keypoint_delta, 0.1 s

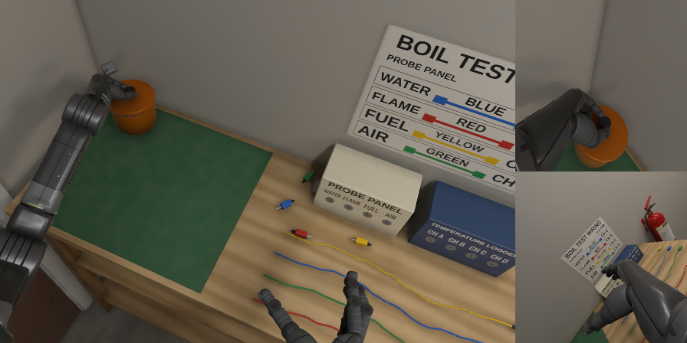R 107 528 180, -21 18 96, 98 3 21, 96, tips 15 -12 123, 21 106 124, 4 106 125, -13 107 122, -28 104 102. L -269 773 758, 51 66 55, 73 1 -68, 9, tips 15 -29 124, 16 -62 125, 7 -45 63, -10 -43 56, -22 -41 51. Base. Camera 887, 6 82 56, 100 -7 0

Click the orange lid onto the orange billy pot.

R500500500i500500500m500500500r500500500 L498504499495497507509497494t504462482i507537480m500500500r500501500l500500501 B500500500
